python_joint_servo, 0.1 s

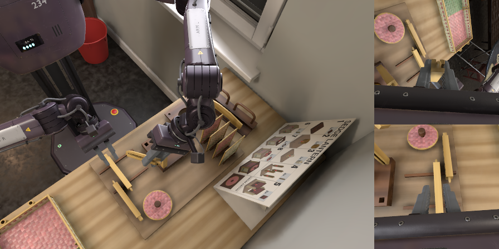R joints 35 35 -76 122 -17 -86 -87, 434 -33 104, 67 -1 -74, 2 -100 3, 23. L joints 96 31 -94 72 -64 39 -64, 575 37 267, -11 -66 -75, -38 -67 64, 17. Torso joints 743. Base. Camera 786 -74 943, -31 34 -89, 64 76 7
right.servo_j([0.619, 0.617, -1.323, 2.131, -0.291, -1.509, -1.516])
right.gripper.move(0.023)
left.servo_j([1.669, 0.545, -1.638, 1.264, -1.116, 0.678, -1.109])
left.gripper.move(0.017)
torso.move(0.743)
base.move(0.000, 0.000, 0.000)

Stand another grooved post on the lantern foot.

right.servo_j([0.628, 0.628, -1.365, 2.092, -0.276, -1.449, -1.473])
left.servo_j([1.666, 0.674, -1.637, 1.429, -1.079, 0.641, -1.220])
left.gripper.move(0.000)
